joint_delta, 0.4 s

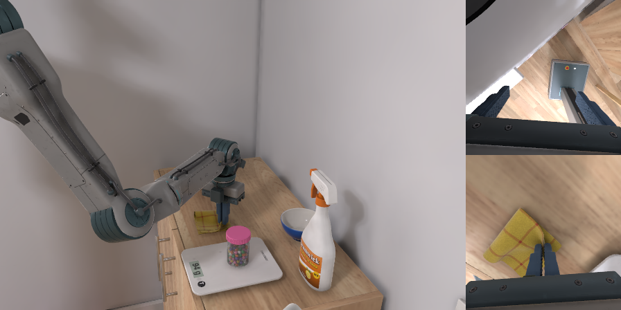R joints 9 29 84 28 -94 -3, 509 -465 26, 0 0 -100, -1 -100 0, 3. L joints -7 135 142 -64 51 -135, 342 339 438, 0 0 -100, 0 -100 0, 110. Torso joints 882. Camera -370 -948 678, 81 42 -41, 46 -89 1

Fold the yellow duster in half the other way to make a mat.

R500499501499499500519
